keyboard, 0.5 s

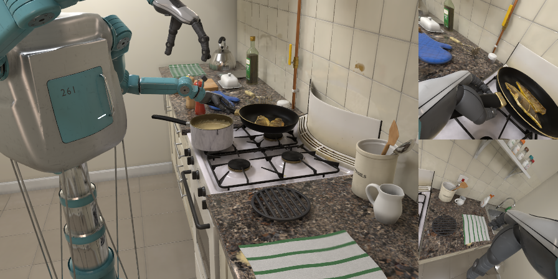R -63 195 961, 0 100 0, 84 0 -55, 96, tips 15 -12 123, 21 106 124, 4 106 125. L 71 575 1568, 70 52 -49, -43 -25 -87, 13, tips 10 -29 123, 20 -71 126, 5 -44 121. Camera 1592, -1 41 91, 100 3 0

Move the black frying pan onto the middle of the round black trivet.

L> r63 w5 l1 x13 thumb 1 -6 -3 index 0 5 -2 middle 1 6 -1
